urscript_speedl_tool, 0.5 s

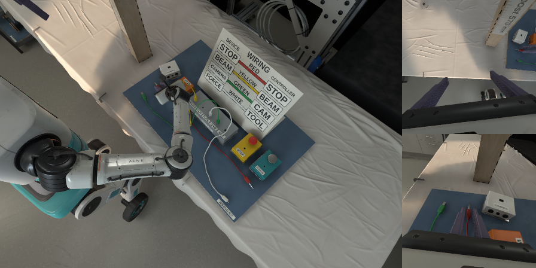R -202 934 605, -48 64 60, 78 0 62, 22. L -635 613 739, 16 96 24, 83 0 -56, 128. Base. Camera 976, 0 93 36, 100 0 0

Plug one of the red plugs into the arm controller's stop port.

speedl(in_tool([-0.020, -0.001, 0.026, 0.00, 0.00, 0.00]), a=5) # right
rq_move(212) # right
speedl(in_tool([0.000, 0.000, 0.000, 0.00, 0.00, 0.00]), a=5) # left
rq_move(0) # left
set_base([0.000, 0.000, 0.000])
